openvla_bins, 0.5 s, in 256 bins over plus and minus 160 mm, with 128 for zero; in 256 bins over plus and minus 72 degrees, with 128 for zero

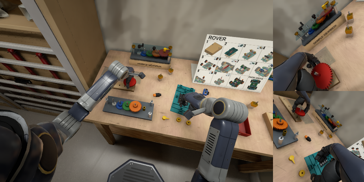R 231 87 609, 0 57 82, -22 -80 56, 38, tips 15 21 124, 24 73 125, 6 74 125, -10 40 66, -21 39 59. L -41 -59 786, -1 57 82, -21 80 -55, 72, tips 15 -5 125, 23 -91 125, 6 -92 125, -10 -42 57, -21 -42 51. Base. Head 12 55. Camera 685, 0 -57 -82

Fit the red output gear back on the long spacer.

128 128 128 128 128 128 101 128 128 128 128 128 128 128 128 128 128 128 128 128 128 128 128 118 113 128 128 128 152 128 128 128 128 128 128 128 128 128 128 128 128 128 128 128 128 128 128 128 128
